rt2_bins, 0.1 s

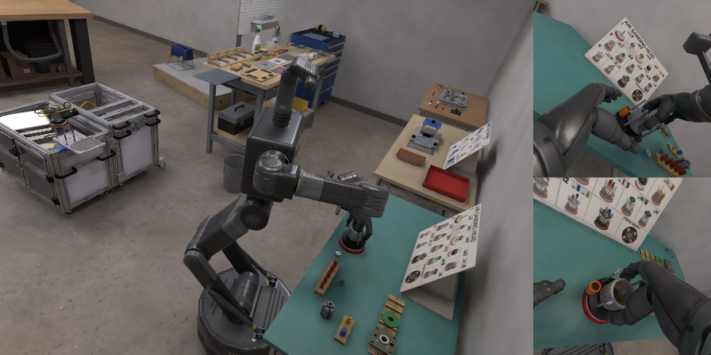R 391 14 903, 1 0 -100, 79 -61 0, 74, tips 15 2 124, 24 91 125, 6 91 126, -10 41 64, -22 39 57. L 362 113 903, 19 -98 -9, -98 -19 0, 96, tips 15 12 123, 21 -106 124, 4 -106 125, -13 -107 122, -28 -104 102. Base. Camera 105 -1127 1840, -9 82 -56, 97 21 14

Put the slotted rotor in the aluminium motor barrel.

0 128 128 128 128 128 128 59 128 128 128 128 128 128 128 128 128 128 127 129 128 128 128 128 128 128 128 128 128 0 128 128 128 128 128 128 128 128 128 128 128 128 128 128 128 128 128 128
